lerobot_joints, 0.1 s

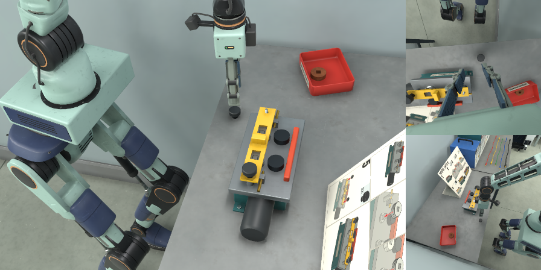R joints 6 13 25 115 -8 53 2, 423 111 124, 1 -1 -100, -36 93 -1, 50. Torso joints 330. Camera 772 -605 862, -36 57 -74, 89 44 -10
{"j1.pos": 6.3, "j2.pos": 13.1, "j3.pos": 25.2, "j4.pos": 115.4, "j5.pos": -7.5, "j6.pos": 52.7, "j7.pos": 2.0, "grip.pos": 36, "t1.pos": 329.8}

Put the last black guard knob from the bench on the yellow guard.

{"j1.pos": 9.7, "j2.pos": 15.1, "j3.pos": 32.1, "j4.pos": 117.2, "j5.pos": -10.3, "j6.pos": 50.5, "j7.pos": -17.6, "grip.pos": 36, "t1.pos": 330.1}
